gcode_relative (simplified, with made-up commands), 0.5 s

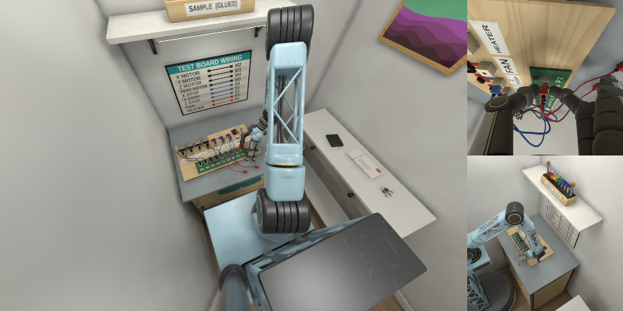R 540 -106 62, 0 58 -81, -100 -4 -3, 16, tips 0 -22 175, 30 109 169, 0 18 177, -30 104 172. Base. Camera 5 177 900, 50 -20 -84, -37 -93 0

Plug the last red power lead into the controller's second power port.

G91 G1 X0.7 Y5.1 Z5.4 A-2.1 B1.2 C-0.2 S20.1
M100 (thumb) 0.0 -0.8 1.1
M100 (index) 0.0 6.7 -5.7
M100 (middle) 0.0 1.5 0.7
M100 (ring) 0.0 11.9 -9.8
